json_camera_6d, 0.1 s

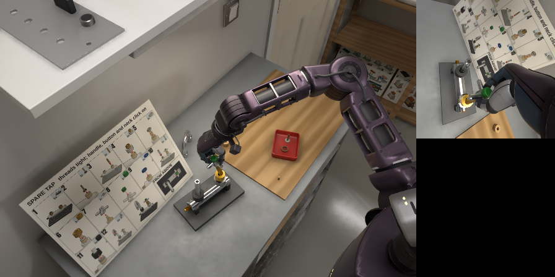R 19 63 944, 27 61 74, -96 9 28, 8, tips 13 24 104, 13 52 106, 5 38 53, -8 36 47, -18 35 43. Base. Camera 965, -1 -61 -79
{"arm": {"position": [0.019, 0.063, 0.944], "rotation": [-0.106, 0.786, -0.609, -0.957, 0.085, 0.277], "gripper": 0.008, "thumb": [0.013, 0.024, 0.104], "index": [0.013, 0.052, 0.106], "middle": [0.005, 0.038, 0.053], "ring": [-0.008, 0.036, 0.047], "little": [-0.018, 0.035, 0.043]}, "base": [0.000, 0.000, 0.000]}

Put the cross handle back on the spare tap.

{"arm": {"position": [0.017, 0.063, 0.945], "rotation": [-0.107, 0.786, -0.610, -0.957, 0.085, 0.277], "gripper": 0.000, "thumb": [0.014, 0.035, 0.101], "index": [0.015, 0.042, 0.102], "middle": [0.005, 0.038, 0.053], "ring": [-0.009, 0.036, 0.047], "little": [-0.018, 0.035, 0.044]}, "base": [0.000, 0.000, 0.000]}
